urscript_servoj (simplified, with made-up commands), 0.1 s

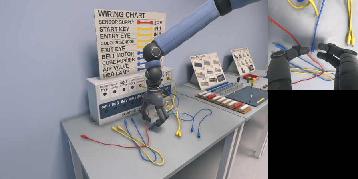R joints 80 45 -116 103 -60 -14 -33, 661 -291 35, 0 -1 -100, -100 3 0, 22, tips 0 -22 159, 15 22 160, -15 22 160. Torso joints 846. Base. Camera 294 329 493, 58 -74 -36, -79 -61 -1
servoj([1.3982, 0.7858, -2.0178, 1.7927, -1.0437, -0.2438, -0.5686])
rq_move(218)
set_thumb([0.000, -0.022, 0.159])
set_index([0.015, 0.022, 0.160])
set_middle([-0.015, 0.022, 0.160])
set_torso([0.846])
set_base([0.000, 0.000, 0.0000])

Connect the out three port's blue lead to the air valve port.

servoj([1.3694, 0.7989, -2.0125, 1.7746, -1.0175, -0.2573, -0.5338])
rq_move(228)
set_thumb([0.000, -0.021, 0.159])
set_index([0.015, 0.017, 0.160])
set_middle([-0.015, 0.017, 0.160])
